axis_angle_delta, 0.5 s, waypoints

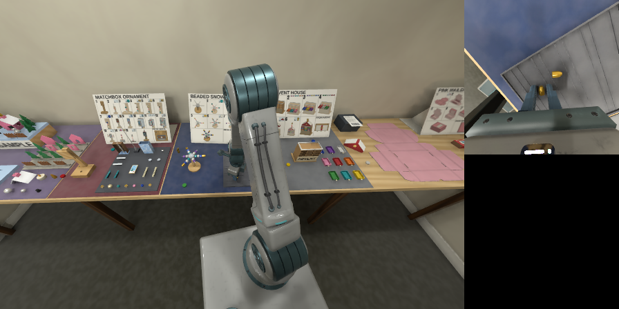R 445 18 20, 1 0 -100, 82 -57 1, 20. Base. Camera 0 134 712, 65 -14 -75, -21 -98 0

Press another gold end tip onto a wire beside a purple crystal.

position: 0.0 0.0 0.9; gripper: 0.8
